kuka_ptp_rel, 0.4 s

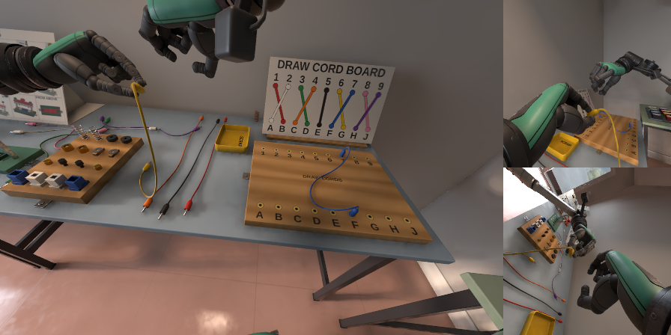R joints -20 142 64 113 92 -28 9, 549 25 1086, 61 11 -79, 27 91 33, 13, tips 17 27 106, 17 67 108, 6 43 74, -10 40 66, -22 39 59. L joints 71 37 -23 81 133 -78 -21, 552 116 1055, -37 -80 -47, -46 60 -66, 1, tips 15 -35 124, 16 -57 126, 6 -45 63, -10 -43 56, -22 -41 51. Torso joints 127. Base. Camera 215 -18 1163, 70 -18 -69, -19 -98 6

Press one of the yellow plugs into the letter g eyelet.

R: PTP_REL {A1 -5.97, A2 0.25, A3 1.81, A4 -2.53, A5 -3.86, A6 0.18, A7 -0.73}
R: GRIP(13.8)
L: PTP_REL {A1 6.08, A2 -9.10, A3 -5.56, A4 -8.78, A5 -4.43, A6 2.76, A7 -2.41}
L: GRIP(0.0)
SET_torso({t1 0.9})
